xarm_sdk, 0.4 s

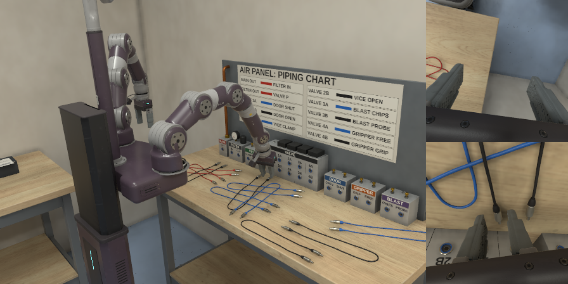R 604 -137 38, 32 12 -94, -33 94 1, 32. L 325 431 236, 0 0 -100, 0 100 0, 94. Base. Camera -624 -1283 802, 59 73 -34, 76 -64 -6
right.set_servo_cartesian([604.0, -136.8, 38.0, 179.6, 19.9, -160.8])
right.set_gripper_position(286)
left.set_servo_cartesian([325.4, 430.7, 235.6, -179.9, -0.1, 180.0])
left.set_gripper_position(850)
base.move(0.0, 0.0, 0.0)

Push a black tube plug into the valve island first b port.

right.set_servo_cartesian([608.4, -134.1, 19.0, 179.9, 20.3, -161.0])
left.set_servo_cartesian([324.9, 430.7, 235.6, -179.9, -0.1, 180.0])
